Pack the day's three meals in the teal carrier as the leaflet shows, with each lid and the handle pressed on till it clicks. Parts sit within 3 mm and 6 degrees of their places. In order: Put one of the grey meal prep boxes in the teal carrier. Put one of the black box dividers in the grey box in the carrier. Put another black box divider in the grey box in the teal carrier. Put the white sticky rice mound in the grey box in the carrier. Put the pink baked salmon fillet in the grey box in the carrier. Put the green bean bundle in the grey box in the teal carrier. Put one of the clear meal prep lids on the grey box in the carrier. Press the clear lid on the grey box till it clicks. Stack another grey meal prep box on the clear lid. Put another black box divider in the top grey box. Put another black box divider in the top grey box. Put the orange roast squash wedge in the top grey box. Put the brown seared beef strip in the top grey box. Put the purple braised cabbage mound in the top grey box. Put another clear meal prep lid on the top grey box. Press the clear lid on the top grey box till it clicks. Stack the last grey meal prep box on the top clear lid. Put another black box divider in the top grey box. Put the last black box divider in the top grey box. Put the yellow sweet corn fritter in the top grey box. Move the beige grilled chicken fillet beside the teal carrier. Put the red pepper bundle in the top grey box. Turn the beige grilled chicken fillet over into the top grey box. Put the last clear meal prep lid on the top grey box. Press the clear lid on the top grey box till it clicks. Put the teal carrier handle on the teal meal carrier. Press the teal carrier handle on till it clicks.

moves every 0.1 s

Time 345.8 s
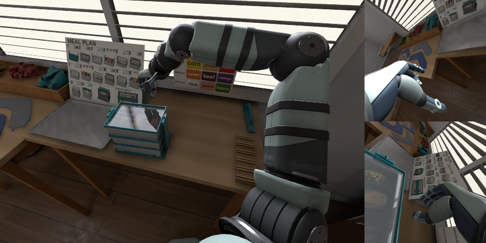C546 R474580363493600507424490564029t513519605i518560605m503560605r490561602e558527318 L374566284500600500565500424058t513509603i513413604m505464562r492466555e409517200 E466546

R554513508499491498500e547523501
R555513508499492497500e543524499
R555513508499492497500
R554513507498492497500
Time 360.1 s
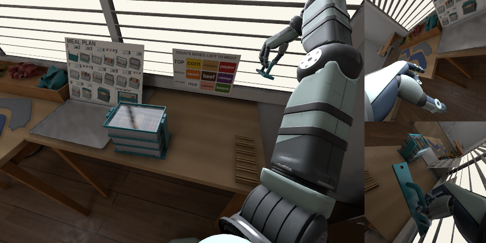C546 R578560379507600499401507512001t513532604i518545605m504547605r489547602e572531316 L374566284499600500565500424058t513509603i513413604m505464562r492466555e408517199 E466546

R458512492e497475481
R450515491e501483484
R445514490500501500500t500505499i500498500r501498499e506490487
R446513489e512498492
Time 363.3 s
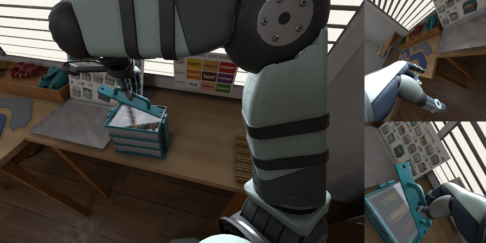C545 R463566339500600493498507600000t513532604i517545605m504546605r490546602e526507291 L374566284500600500565500424058t513509603i513413604m505464562r492466555e409517200 E466546

R495506496500514500500e477503487
R498512498500509500500e486505498
R501509500e494503502
R502503500
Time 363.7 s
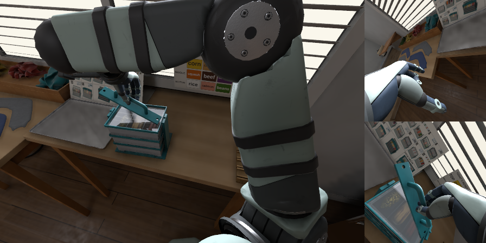C546 R462569339500600493509507599000t513532604i517545605m504546605r490546602e520508288 L374566284500600500565500424058t513509603i513413604m505464562r492466555e409517200 E466546

hold
hold
hold
R501499500500500501500
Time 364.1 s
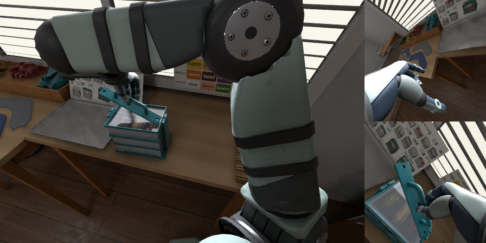C545 R462569339500600493509507599000t513532604i517545605m504546605r490546602e520508288 L374566284500600500565500424058t513509603i513413604m505464562r492466555e409517200 E466546

hold
hold
hold
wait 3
Rt499506498i500498499
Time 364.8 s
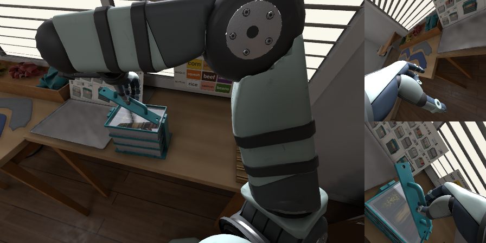C546 R462569339499600493509507599000t513532604i517545605m504546605r490546602e520508288 L374566284500600500565500424058t513509603i513413604m505464562r492466555e409517200 E466546

hold
hold
hold
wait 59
R502498499 L502497500
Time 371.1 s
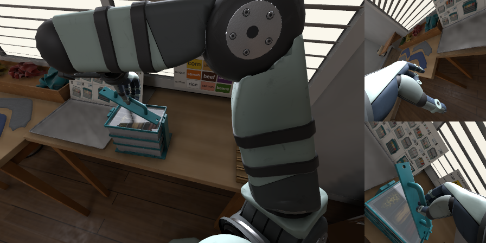C546 R462569339499600493509507599000t513533604i517545605m504546605r490546602e520508288 L374566284500600500565500424058t513509603i513413604m505464562r492466555e409517200 E466546

R502492499e497494500 L502492500e500493502
R502484500e497485500 L502484499e499485502
R502476500e497480500 L502476499e500479502
R502473499e497479499 L502472499e502477503
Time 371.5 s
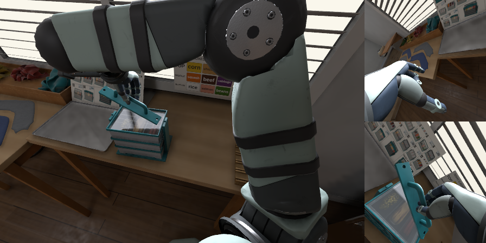C546 R462568339499600493509507599000t513533604i517545605m504546605r490546602e520508288 L374565284500600500565500424058t513509603i513413604m505464562r492466555e409517200 E466546

R501474499t499504499i500498500e497480499 L501474500e502478503
R502478500e497481500 L501478500e500480503
R502481500e498481501 L501480500e499481502
R502481500t500505498e498481502 L501480499e499480501
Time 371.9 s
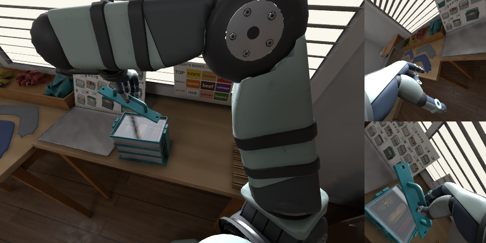C546 R462567339499600493509507599001t513532605i517545605m504546605r490546602e520507287 L374564284500600500565500424058t513509603i513413604m505464562r492466555e410516200 E466546

R502484500t500506498e498481504 L502484499e498481501
R502492499t500507498i500497499e498488504 Le497488501
hold
Rt500505499
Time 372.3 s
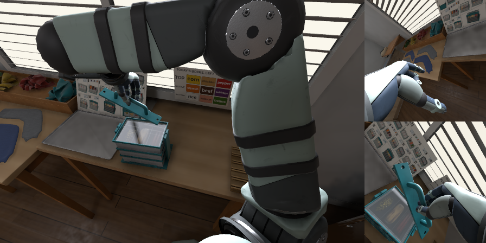C545 R462569339499600493509507599000t513533604i518545605m504546605r490547602e520508288 L374566284500600500565500424058t513509603i513413604m505464562r492466555e409517200 E466546

R501499500t500504499i500498499
hold
hold
hold
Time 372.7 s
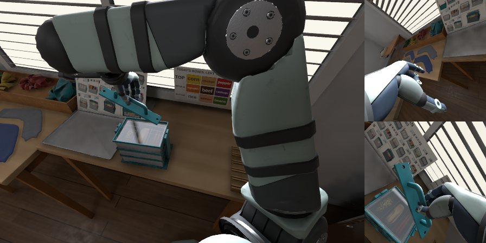C546 R462569339499600493509507599001t513532605i518545605m504546605r490546602e520508288 L374566284500600500565500424058t513509603i513413604m505464562r492466555e409517200 E466546

R502505500497498497500
R502511501494496493500
R501516502492494490500 L501499500
R501519502491492489500
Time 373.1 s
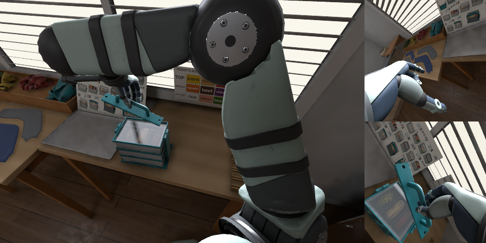C545 R462573339508599486504513599001t513532605i518545605m504546605r490546602e516510289 L374566284500600500565500424058t513509603i513413604m505464562r492466555e409517200 E466546

R502520502491492488500
R503520501491492488500
R503522501491492489500
R502524501491493490500
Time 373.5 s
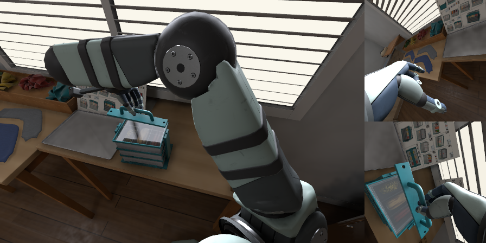C546 R463582339528593476496527596001t513532605i518545605m504546605r490546602e507516290 L374566284500600500565500424058t513509603i513413604m505464562r492466555e409517200 E466546

R502523501495496494500
R502521500498499498500
R502512500
R502503499500500500500
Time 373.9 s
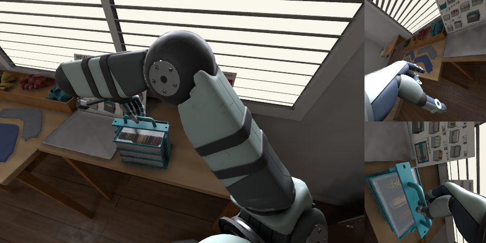C546 R463591339534590472494532595001t513532605i518545605m504546605r490546602e504520292 L374566284500600500565500424058t513509603i513413604m505464562r492466555e409517200 E466546

R502499499
hold
hold
hold
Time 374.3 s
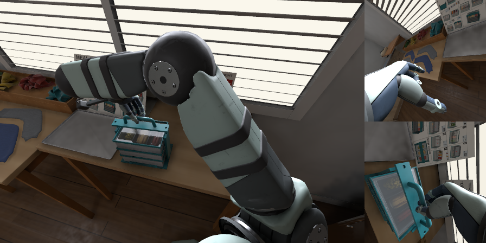C545 R463591339534590472494532595001t513532605i518545605m504546605r490546602e504520293 L374566284500600500565500424058t513509603i513413604m505464562r492466555e409517200 E466546

R503500501
R504500501
R504500501
hold
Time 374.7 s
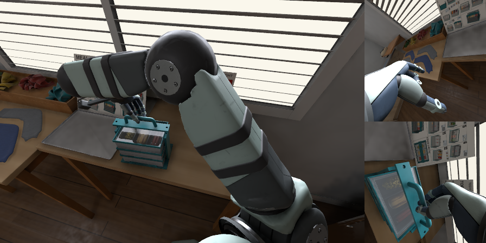C546 R464591340534590472494532595001t513532605i518545605m504546605r490546602e504520293 L374566284500600500565500424058t513509603i513413604m505464562r492466555e409517200 E466546

hold
hold
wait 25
R501503498
R500506498499501500500
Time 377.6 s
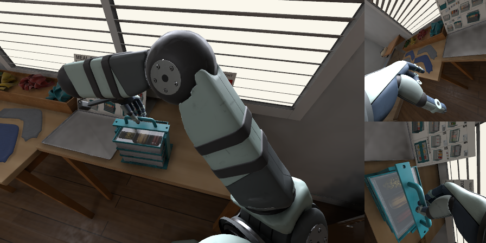C546 R464592340534590472494532595001t513532605i518545605m504546605r490546602e504520293 L374566284500600500565500424058t513509603i513413604m505464562r492466555e409517200 E466546

R500507498
R500505499
R501503499500500501500
hold
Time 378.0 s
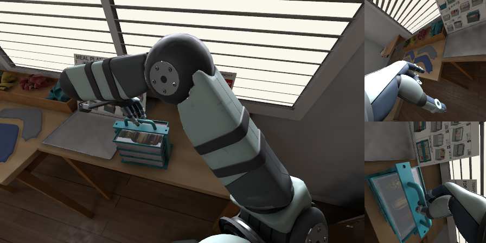C546 R463594339534590471495533594001t513532605i518545605m504546605r490546602e504521294 L374566284500600500565500424058t513509603i513413604m505464562r492466555e409517200 E466546

R502501499
R501502499
R501504499
R502504500
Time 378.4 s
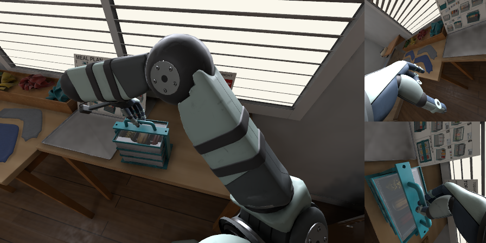C546 R463596339534590471495533594001t513532605i518545605m504546605r490546602e504521295 L374566284500600500565500424058t513509603i513413604m505464562r492466555e409517200 E466546

R502502500
hold
R502499499
hold
hold
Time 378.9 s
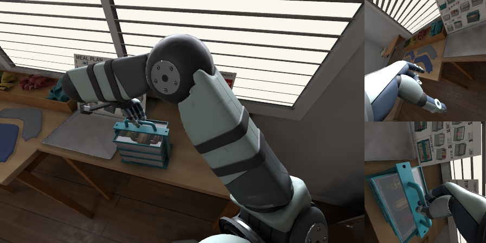C546 R463596339534590471495533594001t513532605i518545605m504546605r490546602e504521295 L374566284500600500565500424058t513509603i513413604m505464562r492466555e409517200 E466546

hold
hold
hold
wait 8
Rt500506498m499499499
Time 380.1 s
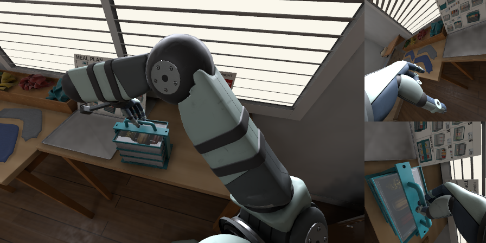C546 R463596339534590471495533594001t513532605i518545605m504546605r490546602e504521295 L374566284500600500565500424058t513509603i513413604m505464562r492466555e409517200 E466546

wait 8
Rt499504499
hold
hold
hold
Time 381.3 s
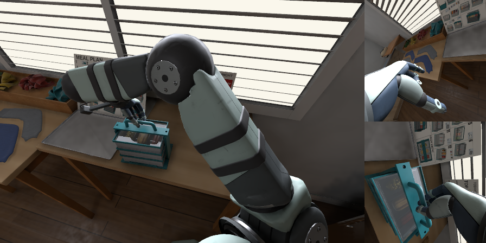C546 R463596339534590471495533594001t513533605i518545605m503546605r490546602e504521295 L374566284500600500565500424058t513509603i513413604m505464562r492466555e409517200 E466546

R502500499
R502501499t499504499
R502501500t500501500i500499500m500499500
Rt500499500i500501500m500501500r500501500
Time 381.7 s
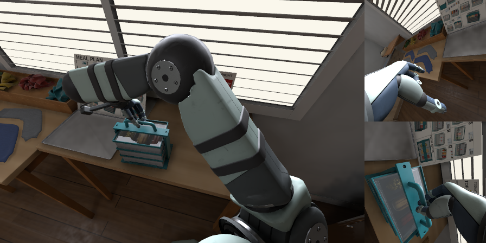C546 R463596339534590471495533594002t513532605i518546605m503546605r490547602e504522295 L374566284500600500565500424058t513509603i513413604m505464562r492466555e409517200 E466546

hold
Rt500499500i500501500m500501500
Rt500499500i500502500m500502500r500502500
Rt500497500i500503500m500503500r500503500
Rt500493500i500507500m500506500r500507500
Rt500491500i500510500m500509500r500509500
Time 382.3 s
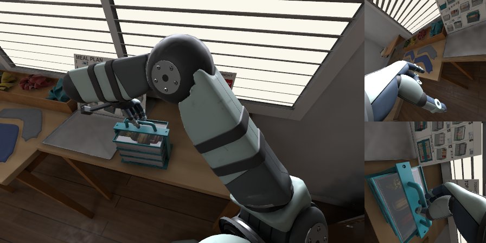C546 R463596339534590471495533594009t513529605i518550605m503550605r490551602e504522295 L374566284500600500565500424058t513509603i513413604m505464562r492466555e409517200 E466546

Rt500489500i500511500m500510500r500510500
hold
Rm501504500
hold
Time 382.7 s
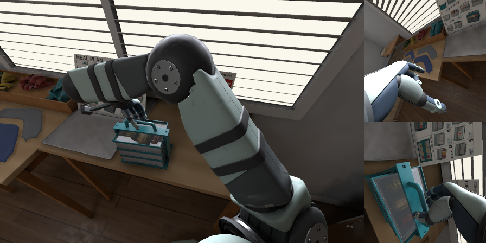C546 R463596339534590471495533594030t513518605i518560605m503560605r490561602e504522295 L374566284500600500565500424058t513509603i513413604m505464562r492466555e409517200 E466546

hold
hold
R502499499502503503500
R503498499505505506500
R504497500508507508500
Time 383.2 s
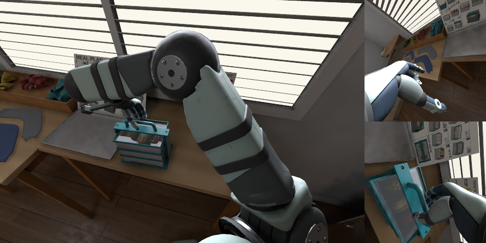C546 R463596339529592473497529596030t513518605i518561605m504560605r490561602e506520296 L374566284500600500565500424058t513509603i513413604m505464562r492466555e409517200 E466546

R504497499509508509500
R503497499509508510500
R503497499509508510500
R503497499509508509500
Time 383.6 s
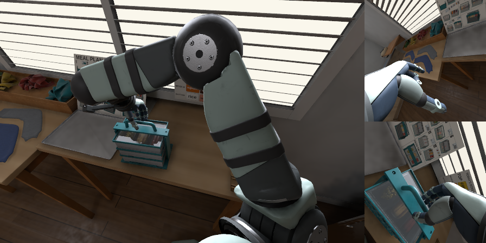C546 R463595339513598483506517598030t513518605i518561605m504560605r490561602e513517298 L374566284500600500565500424058t513509603i513413604m505464562r492466555e409517200 E466546

R504497499508508509500
R503498499507507508500
R503498500506505506500
R502499500503502503500
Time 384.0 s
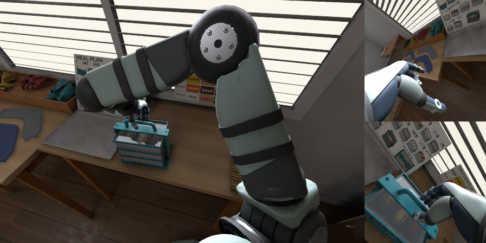C546 R464594340500600493514507599030t513518605i518561605m504560605r490561602e517515298 L374566284500600500565500424058t513509603i513413604m505464562r492466555e409517200 E466546

hold
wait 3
R502499499
Rt500504500i500499500m500498500r500498500
R502501500t500507500i500496500m500495500r500495500
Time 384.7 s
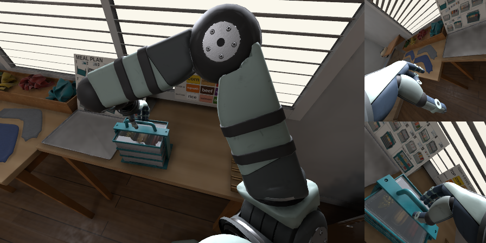C546 R464594340499600493515507599028t513519605i518560605m504560605r490560602e517515298 L374566284500600500565500424058t513509603i513413604m505464562r492466555e409517200 E466546

R501503500
R501507500t500506500i500496500m500495500r500495500
R501509500i500496500m500496500r500496500
R502509500i500496500
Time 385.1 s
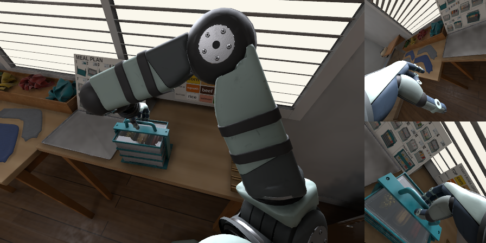C546 R464598340499600493515507599016t513526605i518555605m504554605r490554602e516516299 L374566284500600500565500424058t513509603i513413604m505464562r492466555e409517200 E466546

R502507499t500505499i500498500
R502504499t500500499i500498500
Rt500499500
hold
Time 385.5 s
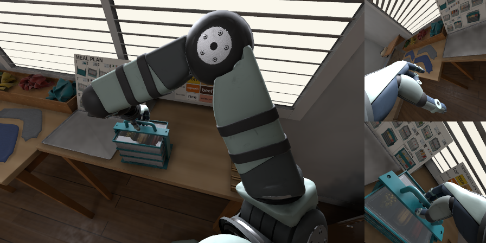C546 R464599340499600493515507599014t513526605i518552605m504553605r490553602e516516300 L374566284500600500565500424058t513509603i513413604m505464562r492466555e409517200 E466546

hold
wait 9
R501503500t500502500i500499500m500499500
R501506500r499498500
R502507500t501507498i500497499m500498499
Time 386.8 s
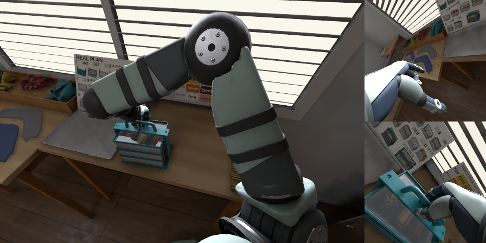C545 R464601340499600493515507599011t513528605i518551605m504552605r489552602e516517300 L374566284500600500565500424058t513509603i513413604m505464562r492466555e409517200 E466546

R502506499t500501500i500501500m499500500r500498500
R502506499t500504499i500499500m500499500
Rt500505499i500497500m500499500
R502505498499500500500
